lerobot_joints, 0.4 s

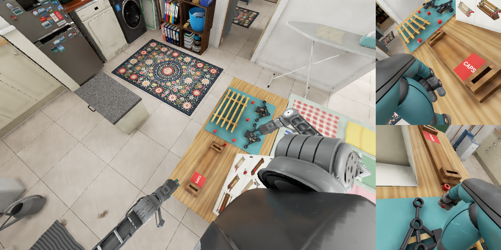R joints -51 31 45 71 96 -81 -127, 30 -608 971, 0 0 -100, 52 85 0, 96, tips 15 -12 123, 23 106 124, 6 106 125, -10 40 66. L joints 57 43 -114 118 41 -29 1, 244 35 1017, 0 0 -100, 1 100 0, 28, tips 15 -25 125, 24 -68 125, 6 -68 125, -10 -40 66. Torso joints 657. Base. Camera 200 -45 1799, 28 -31 -91, -74 -67 0
{"right_j1.pos": -50.9, "right_j2.pos": 31.3, "right_j3.pos": 45.0, "right_j4.pos": 71.1, "right_j5.pos": 95.8, "right_j6.pos": -81.4, "right_j7.pos": -126.6, "right_grip.pos": 100, "right_thumb_x.pos": 14.7, "right_thumb_y.pos": -12.1, "right_thumb_z.pos": 123.0, "right_index_x.pos": 23.3, "right_index_y.pos": 105.5, "right_index_z.pos": 124.3, "right_middle_x.pos": 6.2, "right_middle_y.pos": 106.2, "right_middle_z.pos": 125.3, "right_ring_x.pos": -10.0, "right_ring_y.pos": 40.5, "right_ring_z.pos": 66.0, "left_j1.pos": 56.5, "left_j2.pos": 43.1, "left_j3.pos": -113.8, "left_j4.pos": 117.9, "left_j5.pos": 41.2, "left_j6.pos": -28.7, "left_j7.pos": 1.4, "left_grip.pos": 29, "left_thumb_x.pos": 15.1, "left_thumb_y.pos": -25.0, "left_thumb_z.pos": 124.5, "left_index_x.pos": 23.7, "left_index_y.pos": -68.3, "left_index_z.pos": 125.3, "left_middle_x.pos": 5.8, "left_middle_y.pos": -68.0, "left_middle_z.pos": 125.4, "left_ring_x.pos": -10.1, "left_ring_y.pos": -40.2, "left_ring_z.pos": 66.4, "t1.pos": 657.1, "forward.pos": 0.0, "left.pos": 0.0, "turn_left.pos": 0.0}

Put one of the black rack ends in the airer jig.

{"right_j1.pos": -48.8, "right_j2.pos": 31.7, "right_j3.pos": 43.3, "right_j4.pos": 68.2, "right_j5.pos": 95.0, "right_j6.pos": -80.7, "right_j7.pos": -128.0, "right_grip.pos": 100, "right_thumb_x.pos": 14.7, "right_thumb_y.pos": -11.4, "right_thumb_z.pos": 123.4, "right_index_x.pos": 23.1, "right_index_y.pos": 105.6, "right_index_z.pos": 124.3, "right_middle_x.pos": 5.9, "right_middle_y.pos": 106.2, "right_middle_z.pos": 125.3, "right_ring_x.pos": -10.1, "right_ring_y.pos": 40.1, "right_ring_z.pos": 66.6, "left_j1.pos": 56.6, "left_j2.pos": 43.1, "left_j3.pos": -113.8, "left_j4.pos": 117.9, "left_j5.pos": 41.3, "left_j6.pos": -28.7, "left_j7.pos": 1.4, "left_grip.pos": 30, "left_thumb_x.pos": 15.0, "left_thumb_y.pos": -24.8, "left_thumb_z.pos": 124.6, "left_index_x.pos": 23.8, "left_index_y.pos": -68.1, "left_index_z.pos": 125.4, "left_middle_x.pos": 5.8, "left_middle_y.pos": -67.4, "left_middle_z.pos": 124.9, "left_ring_x.pos": -10.1, "left_ring_y.pos": -40.5, "left_ring_z.pos": 66.3, "t1.pos": 657.0, "forward.pos": -0.3, "left.pos": -0.1, "turn_left.pos": 0.0}
